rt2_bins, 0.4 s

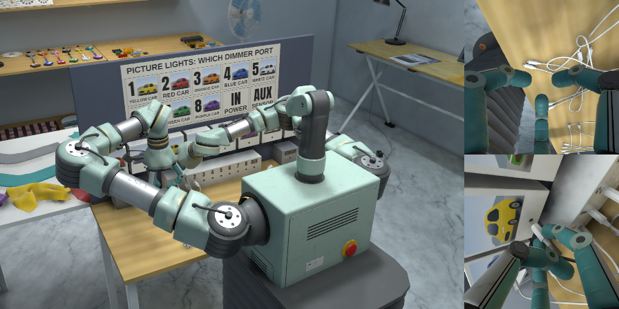R 660 52 131, 77 11 -63, -63 23 -74, 20, tips 0 28 103, 8 4 147, -15 5 149. L 437 203 188, 0 0 -100, 99 17 0, 28, tips 0 22 132, 19 -11 133, -19 -11 132. Base. Camera -667 623 924, 76 -45 -47, -51 -86 0

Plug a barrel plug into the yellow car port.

0 129 128 126 128 128 128 246 128 128 128 128 128 128 128 128 128 128 128 128 128 128 128 205 128 128 128 128 128 128 128 128 128 128 128 128
